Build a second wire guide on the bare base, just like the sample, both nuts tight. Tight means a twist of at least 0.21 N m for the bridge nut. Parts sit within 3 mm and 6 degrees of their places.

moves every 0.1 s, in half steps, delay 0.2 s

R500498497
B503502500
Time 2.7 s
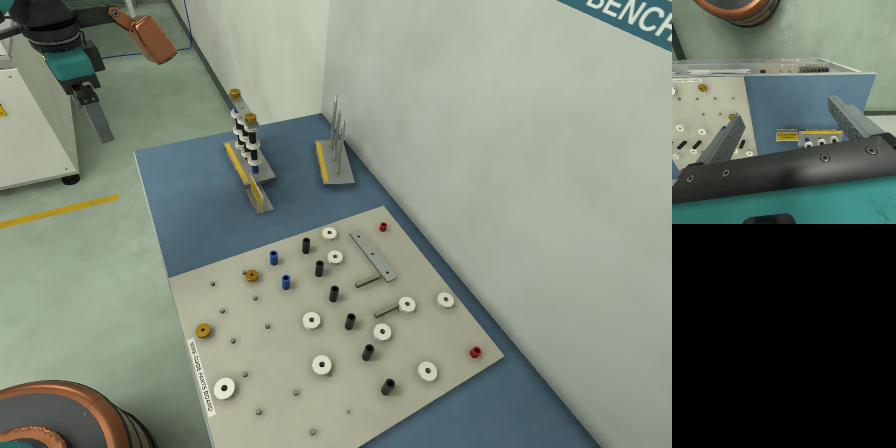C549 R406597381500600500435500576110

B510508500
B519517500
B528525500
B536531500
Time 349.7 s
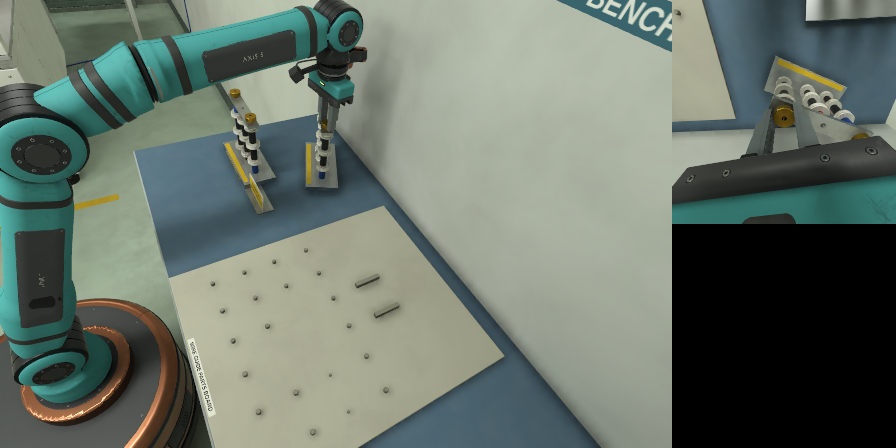C549 R507627438500600500456500590025

R500498498500652498500
R500498498500650498500
R502498498500650498500
R501498497499650498500
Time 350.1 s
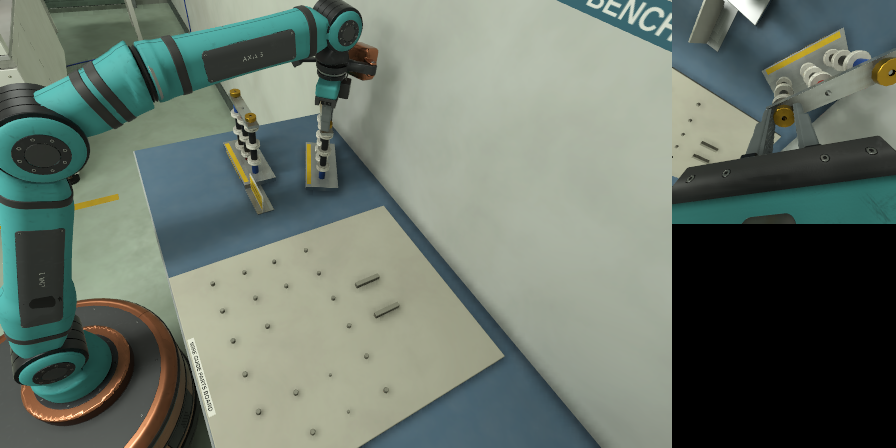C549 R507627439500600500527500596025

R501498497500652500500
R501496496500652500500
R502496497500652500500
R501496496498652499500
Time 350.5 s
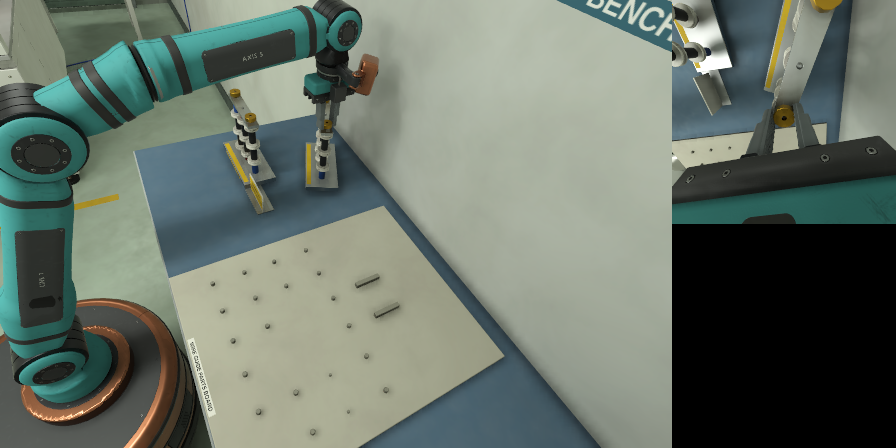C549 R507627439500600500589500545025

R501496496498646500500
R500496496498610500500
R501496496498564501500
hold
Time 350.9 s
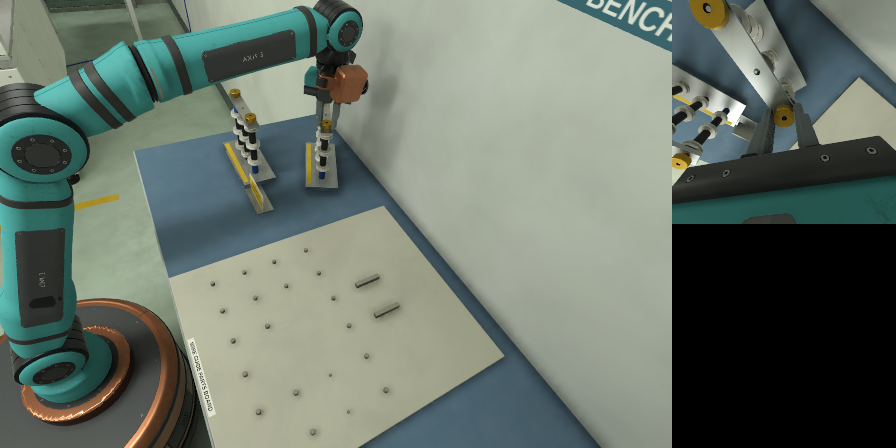C549 R507627439500600500594500466025

R500496496
hold
hold
R499498498500500500500
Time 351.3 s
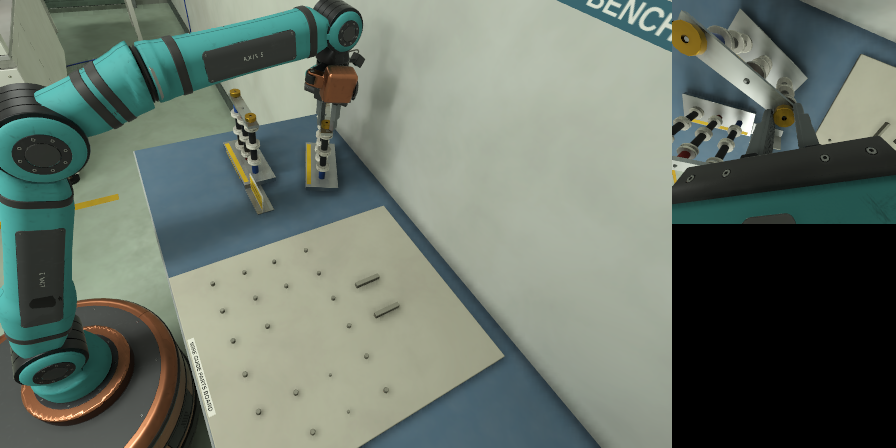C549 R507627439500600500586500449025

hold
hold
hold
R499498498500500500500
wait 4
R498496497500456500510
R500496496500414500509
R500496496500376500500
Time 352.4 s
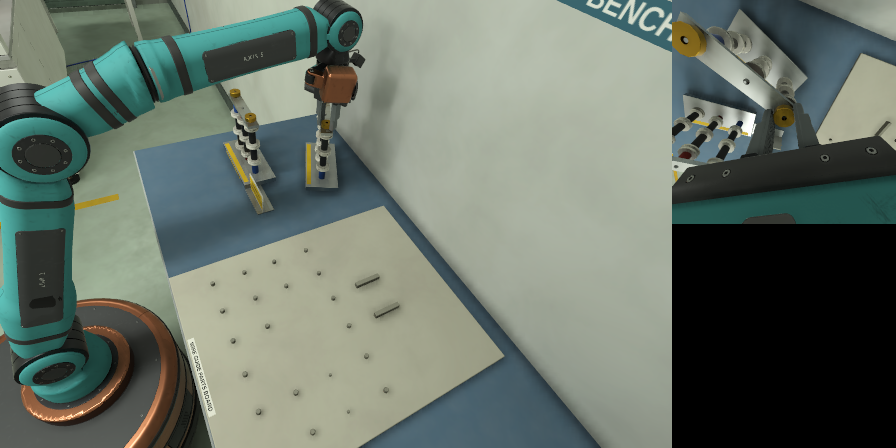C549 R507627439500600500585500448025

R499496498500360500500
R498498498500354500500
R496498500500350500500
R496498499500350498500
